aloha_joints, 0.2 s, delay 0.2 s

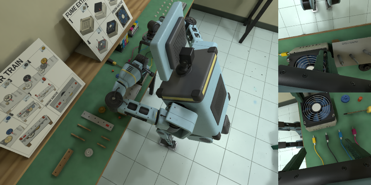R joints 109 65 -64 119 109 -80 -37, 451 -219 905, 1 50 -86, 100 0 1, 110. L joints 128 13 -86 112 96 -93 -104, 394 -9 878, 0 0 -100, 39 92 0, 9. Torso joints 303. Base. Camera 119 595 1892, 21 -43 -88, -90 -43 0
[2.242, 0.231, -1.499, 1.949, 1.677, -1.622, -1.815, 0.08, 1.904, 1.132, -1.110, 2.073, 1.894, -1.393, -0.642, 1.00, 0.303, 0.000, 0.000, 0.000]

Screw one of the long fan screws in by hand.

[2.217, 0.230, -1.475, 1.951, 1.660, -1.645, -2.569, 0.08, 1.902, 1.132, -1.111, 2.074, 1.893, -1.391, -0.643, 1.00, 0.303, 0.000, 0.000, 0.000]
